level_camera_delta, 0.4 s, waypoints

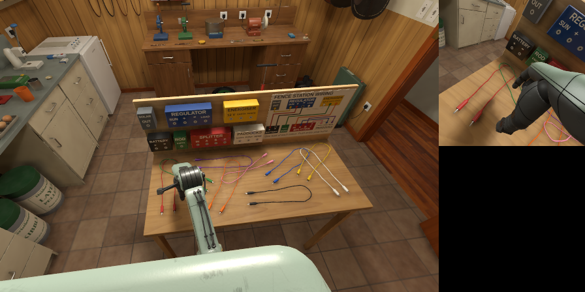R -172 753 443, -11 99 -2, -30 -1 95, 63, tips 20 -1 149, 20 110 150, 8 53 89, -13 48 80. Base. Head 83 48. Camera 874, 0 74 67, 100 0 0

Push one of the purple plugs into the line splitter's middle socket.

R531504560495511523478t500517500i500486500m500499500r500501500 B500500500
